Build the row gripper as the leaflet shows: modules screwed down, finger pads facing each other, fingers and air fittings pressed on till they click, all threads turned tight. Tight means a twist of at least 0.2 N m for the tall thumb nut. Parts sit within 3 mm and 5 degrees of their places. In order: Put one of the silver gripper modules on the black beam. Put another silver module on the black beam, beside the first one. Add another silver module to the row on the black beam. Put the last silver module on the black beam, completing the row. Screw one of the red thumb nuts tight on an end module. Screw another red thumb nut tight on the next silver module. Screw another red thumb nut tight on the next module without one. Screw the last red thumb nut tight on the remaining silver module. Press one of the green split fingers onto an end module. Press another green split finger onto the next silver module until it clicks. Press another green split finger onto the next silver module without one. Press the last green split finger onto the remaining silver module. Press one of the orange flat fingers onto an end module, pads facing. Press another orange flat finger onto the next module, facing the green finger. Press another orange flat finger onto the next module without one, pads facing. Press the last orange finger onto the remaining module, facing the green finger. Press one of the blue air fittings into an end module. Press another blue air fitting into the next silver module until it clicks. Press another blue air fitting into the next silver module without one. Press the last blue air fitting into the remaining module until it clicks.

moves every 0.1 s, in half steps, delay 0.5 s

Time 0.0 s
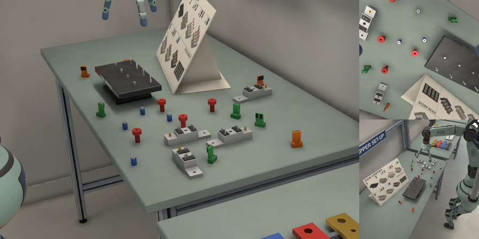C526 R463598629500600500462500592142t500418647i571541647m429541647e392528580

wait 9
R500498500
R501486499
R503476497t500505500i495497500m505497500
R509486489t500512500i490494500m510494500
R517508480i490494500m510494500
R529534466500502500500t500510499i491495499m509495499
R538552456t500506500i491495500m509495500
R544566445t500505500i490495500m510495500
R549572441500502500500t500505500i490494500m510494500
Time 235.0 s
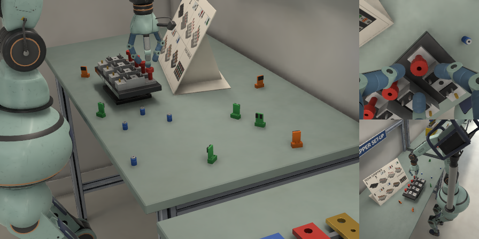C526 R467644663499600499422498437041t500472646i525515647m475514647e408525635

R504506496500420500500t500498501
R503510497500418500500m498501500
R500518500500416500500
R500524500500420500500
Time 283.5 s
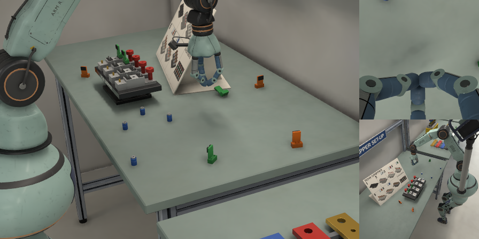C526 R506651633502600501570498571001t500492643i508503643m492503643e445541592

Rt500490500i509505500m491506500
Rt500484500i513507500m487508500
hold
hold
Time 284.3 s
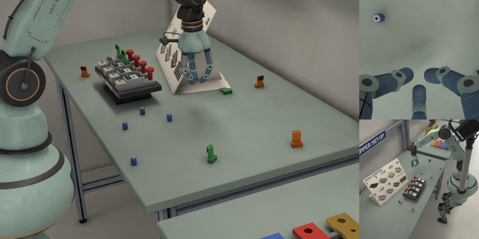C526 R504650634502600501572498570026t500478647i518510646m483510647e443540593

R501486501500502500500
R504472502501506501500t500495500i504502500m495502500
R513478502505516503500
R524494506507530505500t500496500
R536510508509546508500i502501500
R543518513515556511500
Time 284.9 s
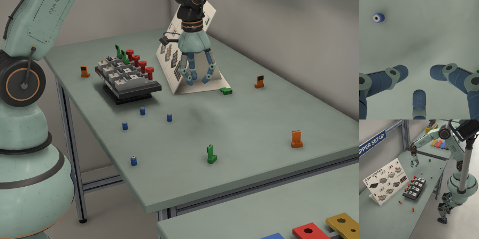C526 R504650634502600501572498570032t500476647i521512647m480512647e443540592

R546522515515562514500
R544524517513564515500
R541526522513564518500
R537524529513564518500
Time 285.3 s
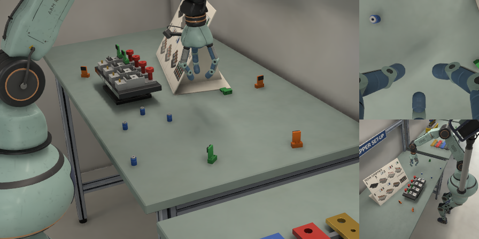C526 R508646636500600505582498557041t500471647i524514647m475514647e446542592

R532524533510564520500
R528524537510562523500
R523524541511562525500
R522524542510562526500
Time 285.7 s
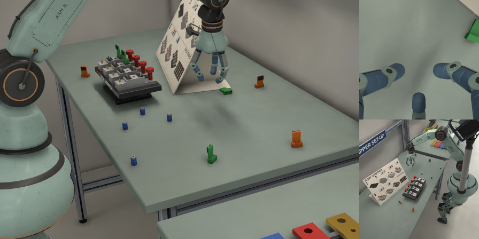C526 R517651640494599516599504513042t500471647i525514647m475514647e455550593

R521524545508562527500
R520524547508560530500
R517522544505556530500
R516522539504550529500
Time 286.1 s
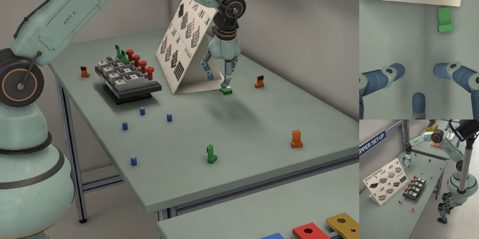C526 R524656648488595528592522467042t500471647i525514647m475514647e463559596

R511520530504538523500
R507516520502524514500
R504508510501512507500
hold
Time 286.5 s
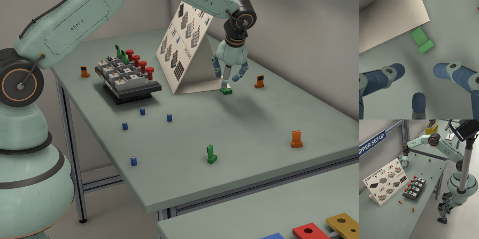C526 R528661658482590539561541433042t500471647i525514647m475514647e469569599

R501500499501500499500
hold
R500500500
R497502503
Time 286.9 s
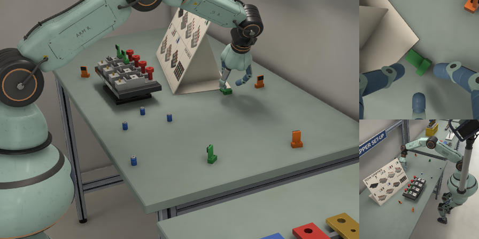C526 R530665664479587545536549421042t500471647i525514647m475514647e472576600

R492508512
R489514523
R489522523
R492526518
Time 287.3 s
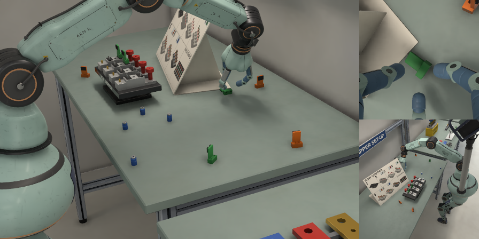C526 R530665664480587546535550421042t500471647i525514647m475514647e472576600

R495526510
R498522504
R500514500
hold
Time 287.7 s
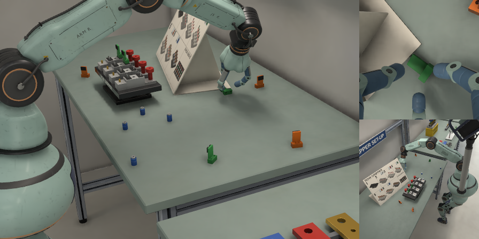C526 R528667667480587546535550421042t500471647i525514647m475514647e472577602

Rm500501500
Ri500501500
Rm500502500
hold
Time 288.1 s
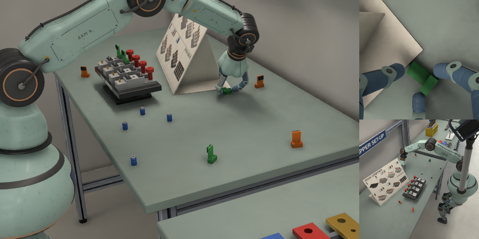C526 R528672669480587546535550421042t500471647i525514647m475514647e472579603

R500502500
R500504500i499502500m500503500
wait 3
Ri500503501
Rm500504501
hold
hold
R500506500t500505500i496499501m504499501
R500508500i496498500
R500510500t500505500i495498500m504498500
R499510501t500505500i495498500m505498500
Rt500503499i496499499m504500499
Rt500505497i493498497m507498497
Rt500506496i489497495m510497495
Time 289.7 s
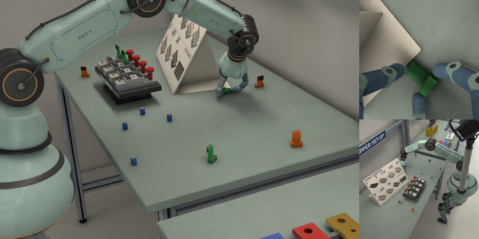C526 R528673669480587546535550421037t500473647i524513647m477513646e472580603

R500506503m510497496
Rt500503499
hold
hold
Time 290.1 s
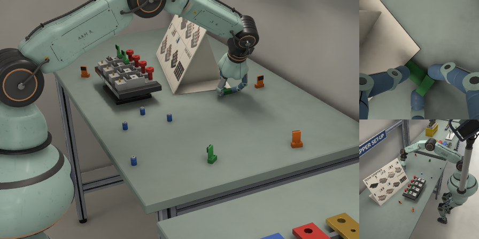C526 R528673669480587546535550421028t500479646i521509646m480509646e472580603

hold
hold
hold
hold
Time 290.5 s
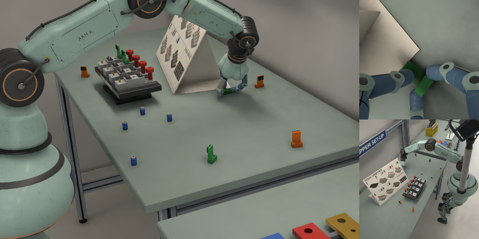C526 R528674669480587546535550421022t500485643i520507645m480507645e473580603

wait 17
R499492501
R499480501
R500472500
R500470500
R500472500
R500476500
R500486500
hold
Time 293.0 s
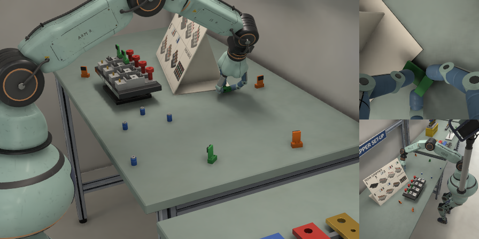C526 R527670669480587546535550421022t500485643i519507645m480507645e472578603

hold
hold
hold
hold
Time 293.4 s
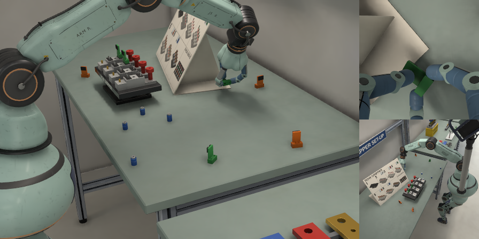C526 R527665669480587546535550421022t500485643i519507645m480507645e471575602

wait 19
R501482499
R503470495
R507482478502500496500
R511504458502500493500
R519520437502500490500
R521530430502500490500
R518534444502500493500
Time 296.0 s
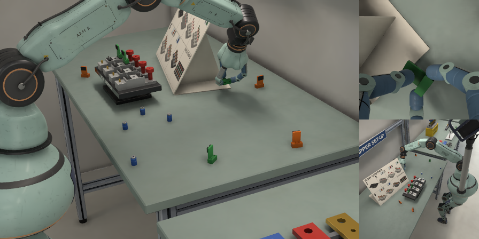C526 R528663669480587546535550421022t500485643i519507645m480507645e470574602

R511532467502500496500
R504520486
hold
hold
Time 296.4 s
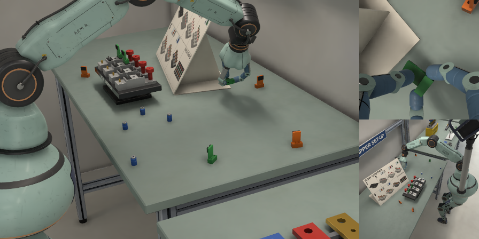C526 R531665659485587547538549422022t500485643i519507645m480507645e471570596

hold
hold
R501504501497500505500
R501508501495500510500
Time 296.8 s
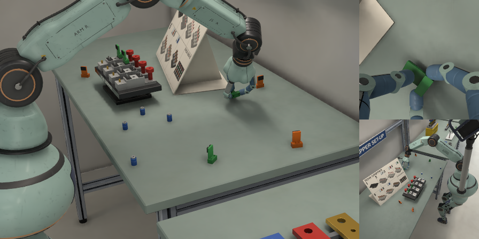C526 R533670652487587548539549422022t500485643i519507645m480507645e472571594

R501512501494500511500
R501510501494500511500
hold
hold
hold
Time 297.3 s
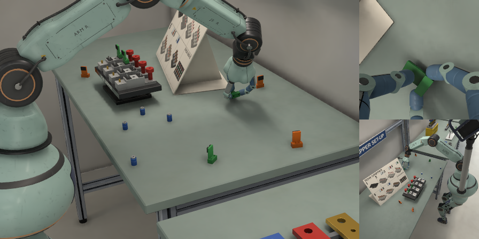C526 R533670652485587547538549422022t500485643i519507645m480507645e473573595

hold
R501502499
R501504499
R500506500
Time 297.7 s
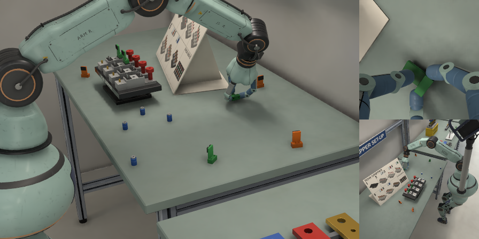C526 R533672653480588544535548420022t500485643i519507645m480507645e475577595

R500506500
R500506500
R500506500
R500506500499498501500
R500506500
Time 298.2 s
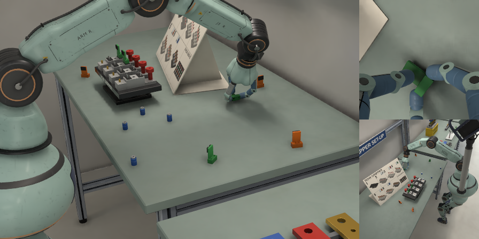C526 R533672652480588544535548420022t500485643i519507645m480507645e475577595

R500500500500500500500
hold
hold
hold
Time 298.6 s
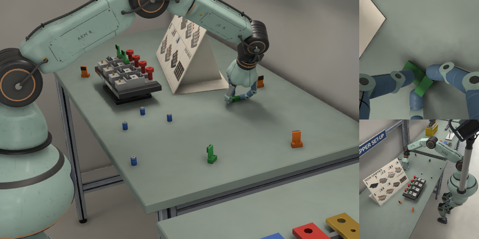C526 R533674652480588544535548420022t500485643i519507645m480507645e475578596

hold
hold
Ri491499497m509499497
Rt500497502i494500499m506500499
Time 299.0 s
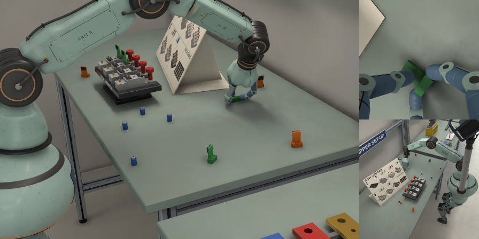C526 R533674652479588544536548420022t500485643i519507645m480507645e475578596

Rt500491503i501505501m499504501
R500498500t500488503i505507502m496506502
R500498500i505507502m495507502
Ri505507502m496507501
R500502500i504507501m496507500
R500502500i504506501m496507501
Ri504506501
hold
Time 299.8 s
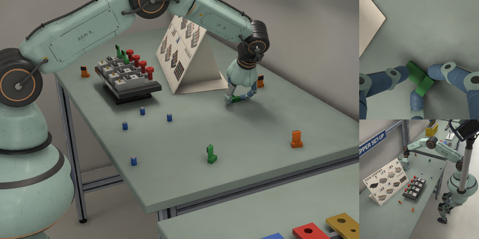C526 R533673653479588544536548420034t500474646i522510646m478510646e475578596

Ri504505502
R500502497
R503494495
R505484490
R505476490m500499500
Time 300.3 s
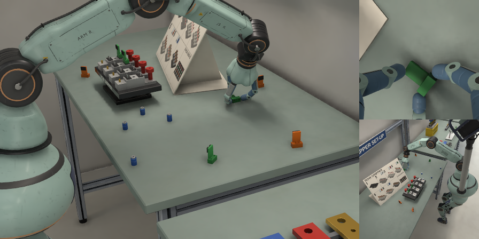C526 R533673653479588544536548420040t500472647i524514646m476514646e475578596

R503472492i498497499m502497500
R503468492i497496499
R505462493
R502462496
R500468497
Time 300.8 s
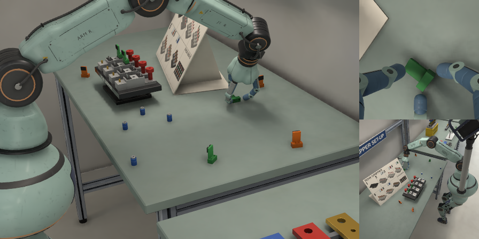C526 R534669651479588544536548420046t500472647i527518648m474517647e475576594

R501484499
R500496500
hold
hold
